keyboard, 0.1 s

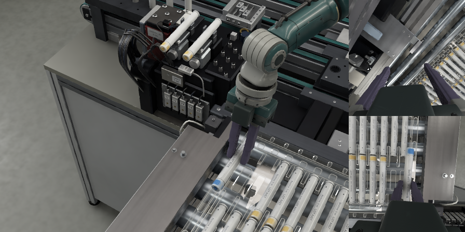R 100 745 550, -14 97 -20, -83 0 56, 18. L 201 626 32, 0 100 0, -23 0 97, 80. Camera 793, -2 75 66, 100 3 0

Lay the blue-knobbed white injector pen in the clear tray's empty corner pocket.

R> d5 f6 w1 q1 x3
